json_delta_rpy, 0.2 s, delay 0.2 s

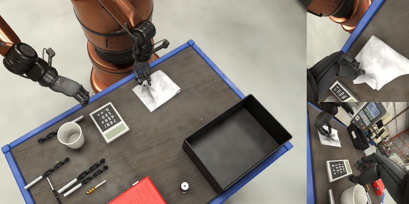R 537 -272 150, 12 12 -99, 68 72 17, 28, tips 13 19 105, 18 59 105, 3 60 105, -10 60 102. L 508 -23 37, 74 4 -67, 62 32 71, 0, tips 12 -30 105, 18 -41 105, 2 -42 106, -10 -38 102. Camera 1000 -200 930, -41 17 -90, 38 92 0

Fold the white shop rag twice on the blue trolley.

{"right": {"grip": 0.35}, "left": {"position": {"x": 0.0, "y": 0.4, "z": -0.4}, "rotation": {"roll": 0.6, "pitch": 0.9, "yaw": 0.0}}}
